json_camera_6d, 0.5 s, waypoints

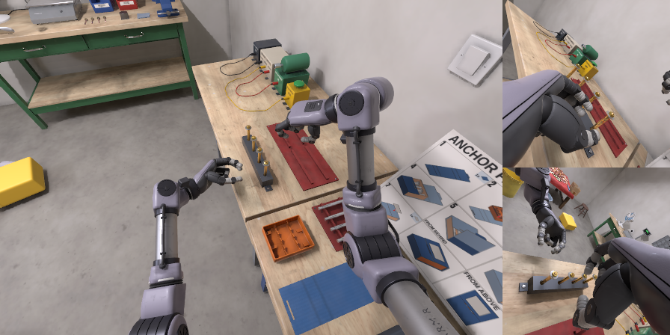R 121 -82 631, -8 43 90, -94 -33 7, 20, tips 15 22 109, 23 71 109, 5 43 74, -11 40 66, -27 38 59. L -41 16 704, 99 7 14, 3 78 -62, 31, tips 15 -24 124, 23 -70 125, 5 -70 125, -11 -40 66, -27 -38 60. Base. Head -16 52. Camera 1455, 0 -62 -78
{"right": {"position": [0.121, -0.082, 0.631], "rotation": [-0.326, 0.842, -0.430, -0.942, -0.329, 0.068], "gripper": 0.020, "thumb": [0.015, 0.022, 0.109], "index": [0.023, 0.071, 0.109], "middle": [0.005, 0.043, 0.074], "ring": [-0.011, 0.040, 0.066], "little": [-0.027, 0.038, 0.059]}, "left": {"position": [-0.041, 0.016, 0.704], "rotation": [0.157, -0.619, -0.770, 0.031, 0.782, -0.622], "gripper": 0.031, "thumb": [0.015, -0.024, 0.124], "index": [0.023, -0.070, 0.125], "middle": [0.005, -0.070, 0.125], "ring": [-0.011, -0.040, 0.066], "little": [-0.027, -0.038, 0.060]}, "base": [0.000, 0.000, 0.000], "head": [-0.273, 0.902]}

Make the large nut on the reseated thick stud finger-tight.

{"done": true}
